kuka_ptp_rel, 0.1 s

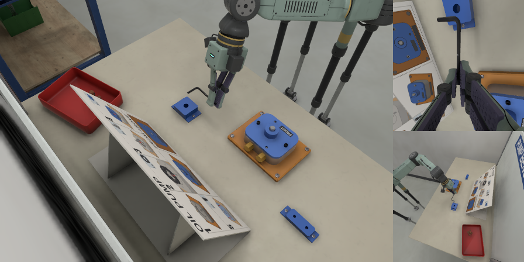R joints -67 107 81 97 -88 -81 -114, 811 174 115, 41 14 -90, -90 19 -38, 4. Torso joints 618. Base. Camera 1191 578 766, -36 -45 -82, -78 63 -1

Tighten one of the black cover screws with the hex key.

PTP_REL {A1 1.98, A2 1.09, A3 0.38, A4 -3.66, A5 0.94, A6 -4.32, A7 7.97}
GRIP(0.0)
